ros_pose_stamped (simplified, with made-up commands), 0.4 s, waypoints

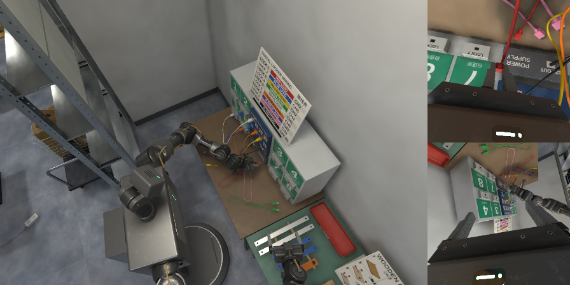R 541 -171 399, 18 80 -57, -98 22 0, 110. L 598 306 130, 70 5 -71, -7 100 0, 15. Base. Camera 308 -339 1643, 5 50 -86, 96 -26 -10
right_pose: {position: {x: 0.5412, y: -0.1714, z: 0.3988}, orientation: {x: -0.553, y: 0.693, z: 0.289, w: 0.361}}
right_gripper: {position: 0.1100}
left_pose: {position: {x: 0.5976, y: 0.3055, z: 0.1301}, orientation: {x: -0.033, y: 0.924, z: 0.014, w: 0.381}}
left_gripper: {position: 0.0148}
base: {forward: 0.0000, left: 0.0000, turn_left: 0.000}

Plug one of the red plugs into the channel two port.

right_pose: {position: {x: 0.5408, y: -0.1713, z: 0.3991}, orientation: {x: -0.553, y: 0.693, z: 0.289, w: 0.361}}
left_pose: {position: {x: 0.5642, y: 0.3128, z: 0.2031}, orientation: {x: -0.034, y: 0.906, z: 0.017, w: 0.422}}
left_gripper: {position: 0.0000}
